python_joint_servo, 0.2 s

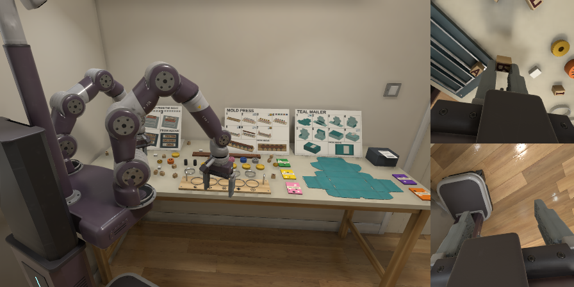R joints 42 -1 36 110 1 35 -42, 285 -388 146, 0 1 -100, 0 -100 -1, 94. L joints -5 27 24 99 0 29 65, 442 153 77, 1 0 -100, 87 -50 1, 21. Torso joints 681. Base. Camera -384 -703 674, 82 41 -41, 45 -89 1
right.servo_j([0.728, -0.013, 0.625, 1.925, 0.010, 0.609, -0.737])
right.gripper.move(0.094)
left.servo_j([-0.090, 0.472, 0.419, 1.734, 0.004, 0.510, 1.133])
left.gripper.move(0.021)
torso.move(0.681)
base.move(0.000, 0.000, 0.000)

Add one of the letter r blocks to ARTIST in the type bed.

left.servo_j([-0.085, 0.442, 0.438, 1.772, 0.003, 0.489, 0.707])
left.gripper.move(0.016)
